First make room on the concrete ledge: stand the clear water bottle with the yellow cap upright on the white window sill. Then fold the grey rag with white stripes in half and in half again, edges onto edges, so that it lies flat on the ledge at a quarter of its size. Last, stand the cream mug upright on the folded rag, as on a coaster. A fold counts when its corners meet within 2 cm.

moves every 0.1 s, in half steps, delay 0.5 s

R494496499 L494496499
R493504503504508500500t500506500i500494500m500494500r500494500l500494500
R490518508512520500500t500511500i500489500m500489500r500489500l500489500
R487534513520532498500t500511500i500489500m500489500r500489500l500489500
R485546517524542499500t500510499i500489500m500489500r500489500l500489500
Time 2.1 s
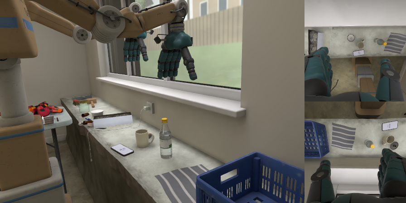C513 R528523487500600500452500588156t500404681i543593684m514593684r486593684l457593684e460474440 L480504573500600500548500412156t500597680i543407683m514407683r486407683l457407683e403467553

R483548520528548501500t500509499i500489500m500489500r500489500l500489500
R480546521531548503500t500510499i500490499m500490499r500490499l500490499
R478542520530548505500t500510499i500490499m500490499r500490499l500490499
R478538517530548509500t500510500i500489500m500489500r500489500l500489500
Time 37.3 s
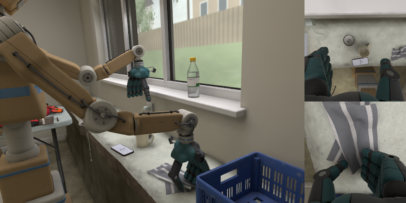C513 R528631447500600500587500549039t500464681i543529683m514529683r486529683l457529683e452547416 L480561573500600500548500412156t500597680i543407683m514407683r486407683l457407683e404524553

R501504503t500505500i500495500m500495500r500495500l500495500
R499504502t500505500i500496500m500496500r500496500l500496500
R499504502t500505500i500496500m500496500r500496500l500496500
R499504502t500505500i500496500m500496500r500496500l500496500
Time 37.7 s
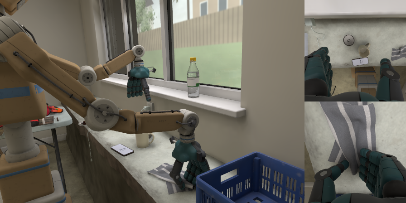C513 R529631448500600500587500549030t500467680i543523683m514523683r486523683l457523683e453546417 L480561573500600500548500412156t500597680i543407683m514407683r486407683l457407683e404524553

R499504502i500496500m500496500r500496500l500496500
R499504502t500504500i500496500m500496500r500496500l500496500
R499504502t500504500i500496500m500496500r500496500l500496500
R499504502i500496500m500496500r500496500l500496500
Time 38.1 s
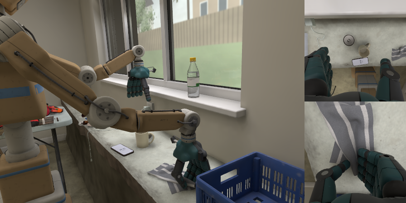C513 R530631448500600500587500549020t500472680i543518683m514518683r486518683l457518683e454544418 L480561573500600500548500412156t500597680i543407683m514407683r486407683l457407683e404524553

R499504502t500504501i500496501m500496501r500496501l500496501
Ri500496501m500496501r500496501l500496501
Rt500503500i500496500m500496500r500496500l500496500
Rt500504500i500495500m500495500r500495500l500495500
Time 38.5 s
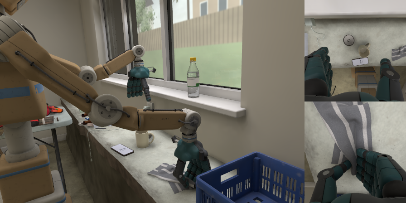C513 R531631449500600500587500549011t500476680i543513683m514513683r486513683l457513683e456543420 L480561573500600500548500412156t500597680i543407683m514407683r486407683l457407683e404524553

Rt500504500i500495500m500495500r500495500l500495500
Rt500504500
Rt500504500
R492504497t500502499
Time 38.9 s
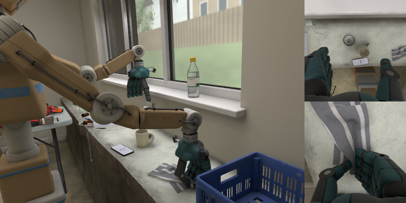C513 R532631449500600500587500549003t500479680i543508684m514508684r486508684l457508684e456542420 L480561573500600500548500412156t500597680i543407683m514407683r486407683l457407683e404524553

R493502500t500505498i500497499m500497499r500497499l500497499
R497484505500506500500t500507497i500496498m500496498r500496498l500496498
R500462512500510500500
R507442519500512500500
R508436521500512500500
R507436523500510500500
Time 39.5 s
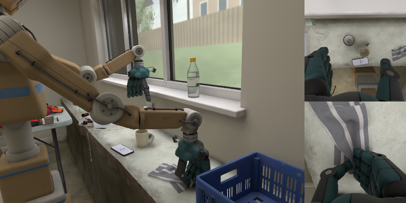C513 R532630450500600500587500549000t500481680i543504684m514504684r486504684l457504684e456542420 L480561573500600500548500412156t500597680i543407683m514407683r486407683l457407683e404524553

R506440520501510498500
R497450512504508490500
R483464501507506481500
R466482486510504473500
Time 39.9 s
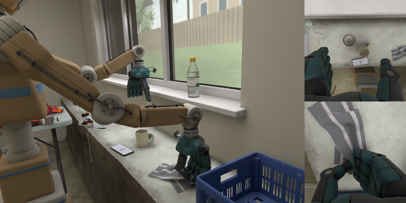C513 R534623453500600500591500542000t500481680i543503683m514503683r486503683l457503683e457541421 L480561573500600500548500412156t500597680i543407683m514407683r486407683l457407683e404524553

R458496476513500468500
R452508471513500468500
R454512467513500468500
R458518462511498471500
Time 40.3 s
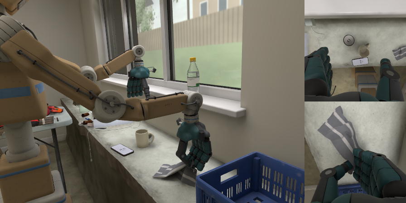C513 R534611456508600503593492535000t500481680i543503683m514503683r486503683l457503683e454545416 L480561573499600500548500412156t500597680i543407683m514407683r486407683l457407683e404524553

R463522458508498479500
R468526457506500483500
R471528456506500487500
R475528456504500490500
